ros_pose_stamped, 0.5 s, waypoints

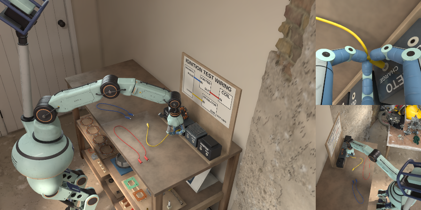R 584 -346 34, 9 1 -100, 99 5 9, 8, tips 0 -12 132, 12 5 133, -11 4 133. Base. Camera -292 -1455 1258, 45 67 -59, 83 -55 1
pose: {position: {x: 0.5838, y: -0.3465, z: 0.0337}, orientation: {x: 0.687, y: 0.726, z: 0.035, w: 0.032}}
gripper: {position: 0.0078}
thumb: {thumb_x: 0.0000, thumb_y: -0.0115, thumb_z: 0.1320}
index: {index_x: 0.0121, index_y: 0.0046, index_z: 0.1328}
middle: {middle_x: -0.0106, middle_y: 0.0036, middle_z: 0.1329}
base: {forward: 0.0000, left: 0.0000, turn_left: 0.000}

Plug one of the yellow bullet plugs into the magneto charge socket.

pose: {position: {x: 0.5886, y: -0.3467, z: 0.0344}, orientation: {x: 0.686, y: 0.725, z: 0.040, w: 0.036}}
gripper: {position: 0.0000}
thumb: {thumb_x: 0.0000, thumb_y: -0.0036, thumb_z: 0.1270}
index: {index_x: -0.0009, index_y: -0.0003, index_z: 0.1238}
middle: {middle_x: 0.0011, middle_y: -0.0008, middle_z: 0.1247}
base: {forward: 0.0001, left: 0.0000, turn_left: 0.000}
